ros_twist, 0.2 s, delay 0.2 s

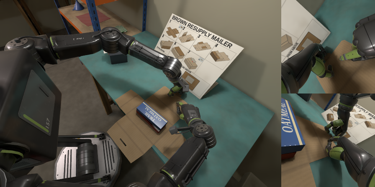R 626 -50 -10, 10 29 -95, 28 91 31, 0, tips 33 78 95, 28 110 122, 6 40 64, -10 37 59, -22 38 54. L 644 60 9, -17 -2 -98, -98 -9 18, 25, tips 17 -19 106, 16 -74 108, 6 -43 75, -10 -40 67, -22 -39 60. Base. Camera 327 -287 591, 18 57 -80, 96 -27 3

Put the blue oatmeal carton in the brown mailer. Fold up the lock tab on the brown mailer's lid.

right_twist: {linear: {x: 0.000, y: 0.000, z: 0.000}, angular: {x: 0.00, y: 0.00, z: 0.00}}
right_gripper: {position: 0.000}
right_thumb: {thumb_x: 0.000, thumb_y: 0.000, thumb_z: 0.000}
right_index: {index_x: 0.000, index_y: 0.000, index_z: 0.000}
right_middle: {middle_x: 0.000, middle_y: 0.000, middle_z: 0.000}
right_ring: {ring_x: 0.000, ring_y: 0.000, ring_z: 0.000}
right_little: {little_x: 0.000, little_y: 0.000, little_z: 0.000}
left_twist: {linear: {x: 0.027, y: 0.019, z: -0.011}, angular: {x: 0.00, y: 0.00, z: 0.00}}
left_gripper: {position: 0.024}
left_thumb: {thumb_x: 0.000, thumb_y: 0.000, thumb_z: 0.000}
left_index: {index_x: 0.000, index_y: 0.000, index_z: 0.000}
left_middle: {middle_x: 0.000, middle_y: 0.000, middle_z: 0.000}
left_ring: {ring_x: 0.000, ring_y: 0.000, ring_z: 0.000}
left_little: {little_x: 0.000, little_y: 0.000, little_z: 0.000}
cmd_vel: {linear: {x: 0.000, y: 0.000}, angular: {z: 0.00}}
